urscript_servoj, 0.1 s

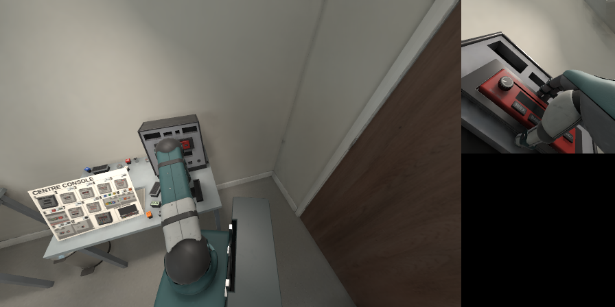R joints 66 70 96 -98 0, 349 -621 238, 39 -89 -24, 9 -22 97, 74, tips 15 3 125, 21 91 126, 4 92 125. Torso joints 707. Base. Head -86 45. Camera -55 92 902, 4 -71 -70, -100 -6 0
servoj([1.1574, 1.2164, 1.6686, -1.7142, 0.0033])
rq_move(58)
set_thumb([0.015, 0.003, 0.125])
set_index([0.021, 0.091, 0.126])
set_middle([0.004, 0.092, 0.125])
set_torso([0.707])
set_base([0.000, 0.000, 0.0000])
set_head([-1.5092, 0.7771])

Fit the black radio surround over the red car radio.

servoj([1.1576, 1.2234, 1.6522, -1.7057, 0.0033])
rq_move(98)
set_thumb([0.016, 0.018, 0.125])
set_index([0.021, 0.081, 0.126])
set_middle([0.004, 0.087, 0.125])
set_base([0.000, 0.000, -0.0001])
set_head([-1.5074, 0.7769])
